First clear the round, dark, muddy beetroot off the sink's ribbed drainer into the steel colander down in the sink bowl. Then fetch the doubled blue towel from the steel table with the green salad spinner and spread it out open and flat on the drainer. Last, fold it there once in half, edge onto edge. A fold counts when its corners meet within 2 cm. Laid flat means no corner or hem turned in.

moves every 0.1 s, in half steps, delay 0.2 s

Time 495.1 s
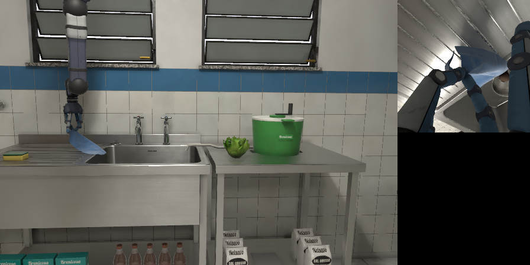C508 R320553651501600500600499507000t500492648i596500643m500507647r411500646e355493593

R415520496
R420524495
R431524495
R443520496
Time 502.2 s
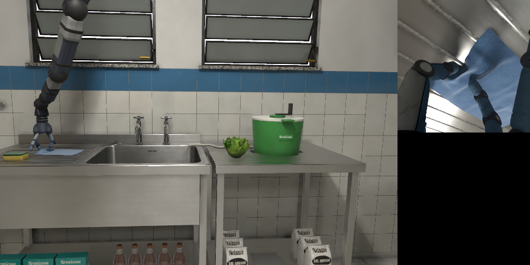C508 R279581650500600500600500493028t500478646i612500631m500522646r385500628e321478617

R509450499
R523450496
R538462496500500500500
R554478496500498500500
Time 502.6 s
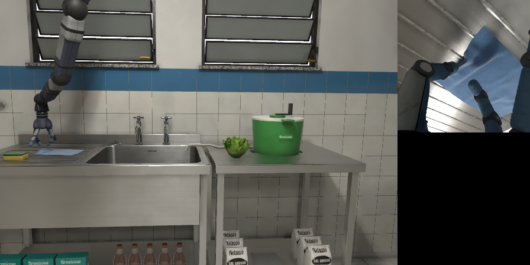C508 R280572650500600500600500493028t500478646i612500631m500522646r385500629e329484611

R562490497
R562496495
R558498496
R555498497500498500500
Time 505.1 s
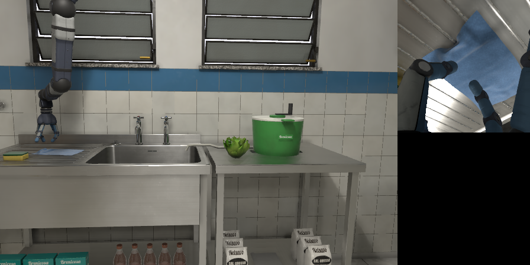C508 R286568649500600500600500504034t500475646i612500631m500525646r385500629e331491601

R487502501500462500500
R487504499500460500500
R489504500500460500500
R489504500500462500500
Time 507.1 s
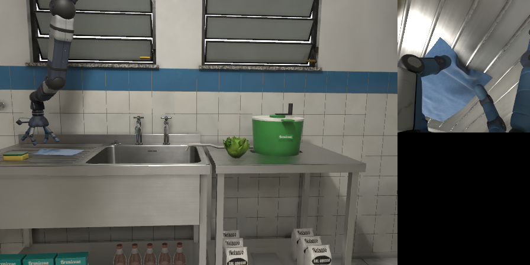C508 R274571649500600500520500598057t500464646i612500631m500536646r385500629e322488607

R501546503
R499548502500498500500
R500538500
R500520500
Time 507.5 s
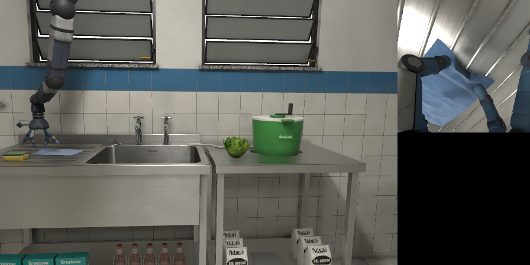C508 R274576649500600500521500598057t500464646i612500631m500536646r385500629e320487609

hold
hold
R500500500
R500504500
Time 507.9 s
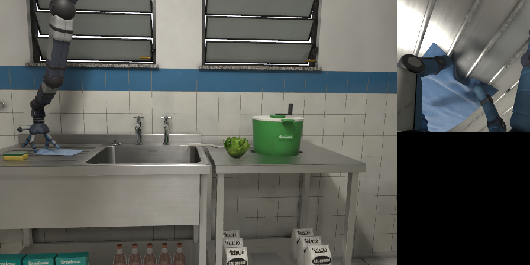C508 R274581649500600500520500598057t500464646i612500631m500536646r385500629e318485611

R500506500
R500506500
R500506500
R500508500
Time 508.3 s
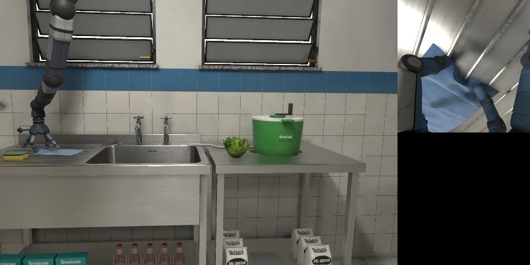C508 R274582649500600500520500598057t500464646i612500631m500536646r385500629e317485611

R501510498
Rm501501501
R503506497t500499501
Rm502502501
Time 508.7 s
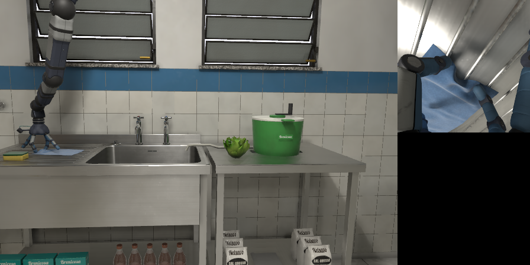C508 R274583649500600500520500598055t500464646i612500631m499535646r385500629e317484612

Rt500498501m502502501
Rm503502502
Rt500498501
Rt500496501m502505502
Rt500494501m502508501
Rt500493501m502509501
R504506495m502509501
R504506495498500499500t500495501m501508501
Rm500506501
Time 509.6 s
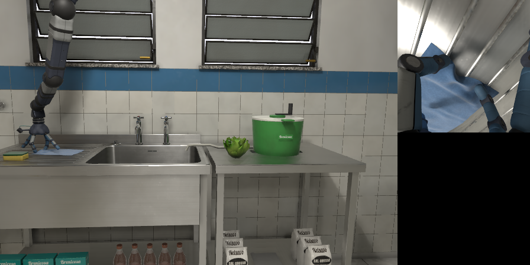C508 R274582650500600500520500598062t500461647i613500631m501539646r385500629e317485612

Rt500495500m499507501
Rt500493500m499509501
Rt500493500m499509501
R505508498m499509501
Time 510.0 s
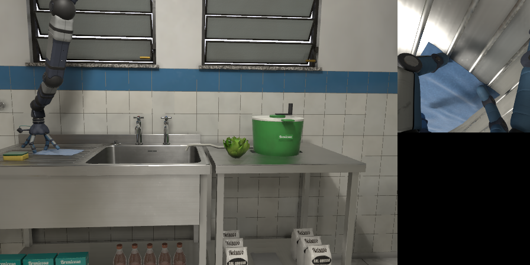C508 R274582649500600500520500598067t500458647i613500631m502541646r385500629e317484612

Rt500494500m499511501
Rt500493500m499513501
Rt500493500m498514501
R504506495t500494501m498514502
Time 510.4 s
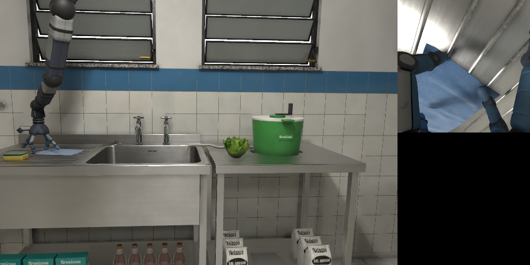C508 R274583650500600500520500598073t500454646i613500631m501543646r385500629e317484612

Rt500494501m499515502
R505506498t500495501m499514501
hold
hold
Rt500496500
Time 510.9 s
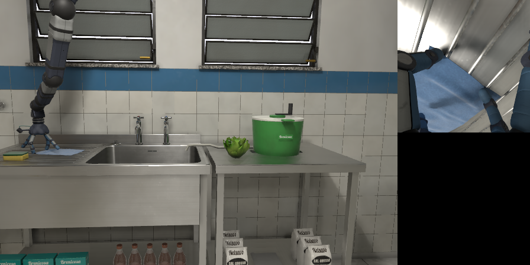C508 R274582649500600500520500598084t500449647i613500631m500549646r385500629e317485612

Rt500501500i501500499m500499501
Rt500506499i499500501m500491499r503500502
Rt500508499i495500504m501487499r507500506
Rt500507499i493500506
Rt500505500i493500505r506500505
Rt500504500i495500504m500496500r506500505
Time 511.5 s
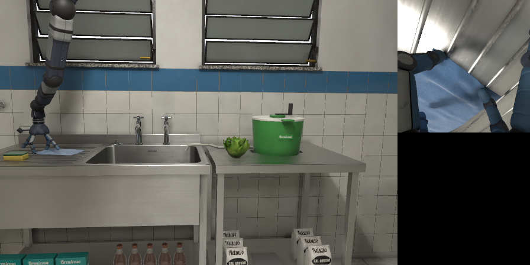C508 R274583650500600500520500598075t500454646i611500633m500544646r388500632e317484612

Rm500499501r504500503
R500490500500502500500i499500500r501500500
R503462499500504500500t500501501i503500497r497500498
R508446497500510500500t500503500i505500496m500496499r498500498
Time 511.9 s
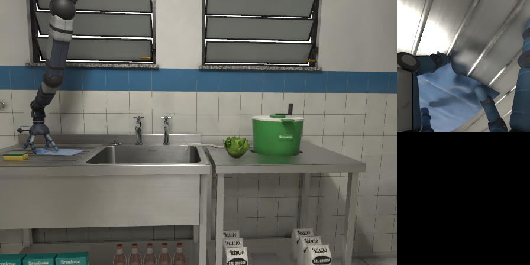C508 R274583649500600500520500598062t500459645i605500638m500537645r395500637e317484612

R517458496500522500500t500507499i504500497m500491498r503500502
R497508501500498500500t500500501i512500490m500499501r492500493
R490524503t500502501m500499502
Rt500504501m500497502
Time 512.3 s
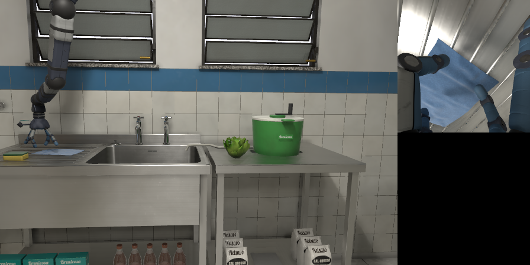C508 R276574649500600500528500596056t500462646i604500638m500535645r394500636e322488607

Rt500509500m500492500
Rt500511500m500489500
Rt500511500m500495500
R504498500500506500500t500505500m500495500
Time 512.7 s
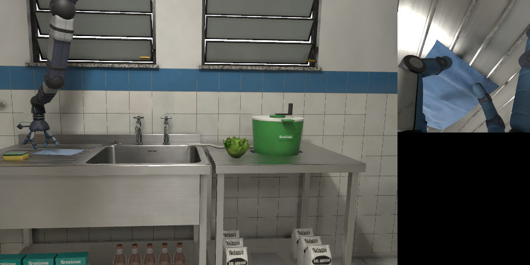C508 R274577649500600500522500597048t500467646i611500633m500531647r386500629e320486609

R513496499500520500500m500499500
R522496498500532500500t500502499i503500498m500493498r501500501
R524494499500536500500t500501500i503500497m500498500r500501500
R523492501500538500500t500502499m500497499r500500501
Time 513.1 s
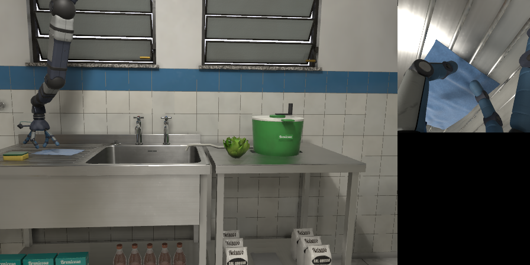C508 R275577649500600500528500596032t500476647i611500632m500524647r385500629e321487608

R526494500500538500500t500505498i499500501m500494497r504500503
R526494500500538500500t500500501i501500499m500499500r500499500
R525494497500538500500t500502500i499500501m500496499r501500501
R524494499500538500500t500504499i496500503m500493498r501500501
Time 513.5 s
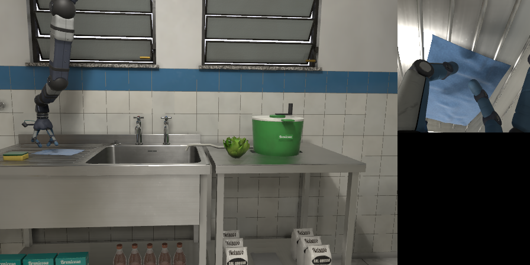C508 R281575649499600500554500584026t500479645i614500630m500520645r385500629e326489605

R525494497500538500500t500499500i503500497m500503501r496500496
R524494499500538500500i504500496m500505502r497500497
R524494499498536499500i504500496
R525492502500536500500i504500496
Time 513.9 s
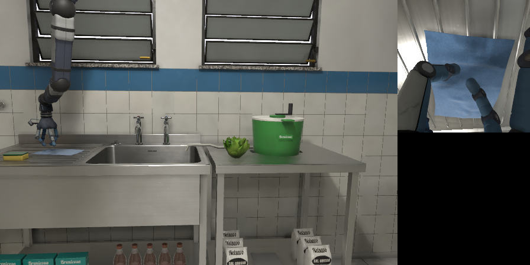C508 R286574649499600500575500566018t500482645i609500634m500515644r389500632e330490602

R526494500501538498500
R525494497500538500500i507500494
R524492499500538500500
R527494498500538500500i504500496
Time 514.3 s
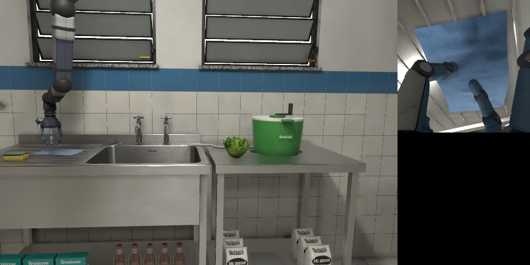C508 R292572649500600500591500543027t500478646i609500634m500522647r389500632e334491600

R524494499500538500500i502500498
R524494499498538499500
R523492501500538500500
R520496499500530500500
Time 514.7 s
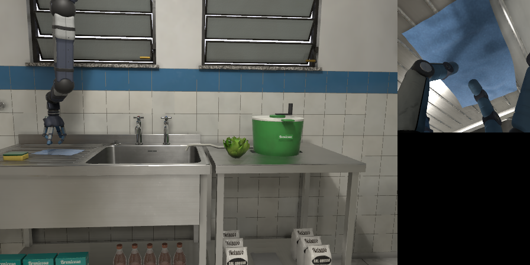C508 R297571648499600500599500515028t500478646i614500630m500522647r389500632e337492597

R510498497
hold
hold
hold
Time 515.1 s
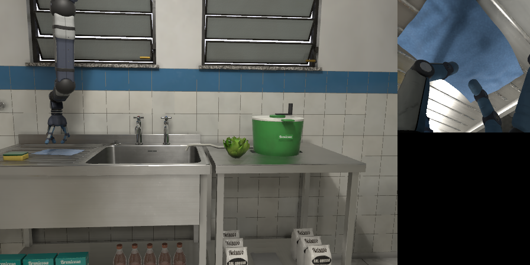C508 R301570648499600500600501495028t500478646i615500629m500522647r389500632e339492595

R500528504501504498500
R500554506501508498500
R500556504500510500500
R501544503500508500500
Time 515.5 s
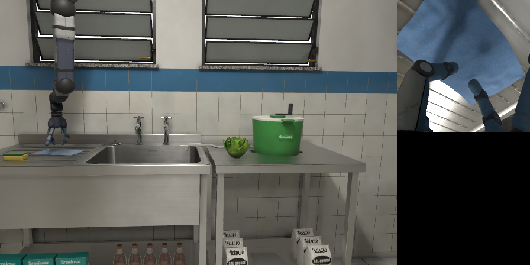C508 R301574649500600500600500493028t500478646i615500629m500522647r389500632e338492596

R499526502
hold
hold
hold
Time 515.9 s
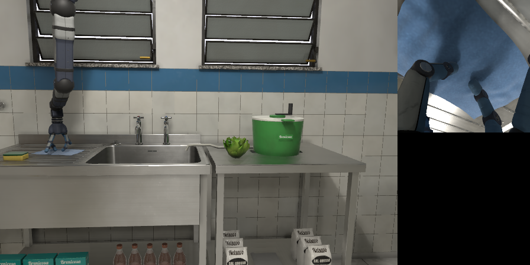C508 R301582649501600500599499488028t500478646i615500629m500522647r389500632e336492600

hold
R500502500
R500504500
R500506500
R500506500
R500504500
